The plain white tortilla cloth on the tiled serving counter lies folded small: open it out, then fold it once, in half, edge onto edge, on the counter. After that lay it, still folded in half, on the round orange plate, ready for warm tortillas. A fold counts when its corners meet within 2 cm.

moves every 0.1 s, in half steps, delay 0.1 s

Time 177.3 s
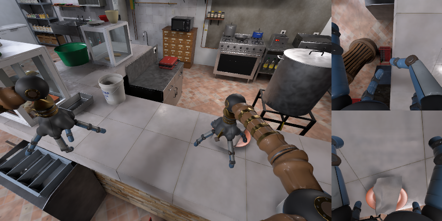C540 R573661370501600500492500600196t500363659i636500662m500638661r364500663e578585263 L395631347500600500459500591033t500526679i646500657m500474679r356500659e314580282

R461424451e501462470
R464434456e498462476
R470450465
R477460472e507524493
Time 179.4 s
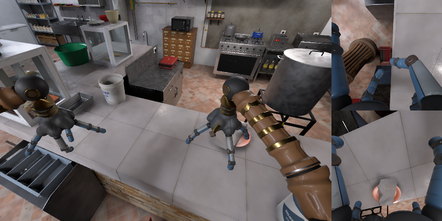C540 R560635354500600500492500600196t500363659i636500662m500638661r364500663e581591254 L395631347500600500459500591033t500526679i646500657m500474679r356500659e315580282

done
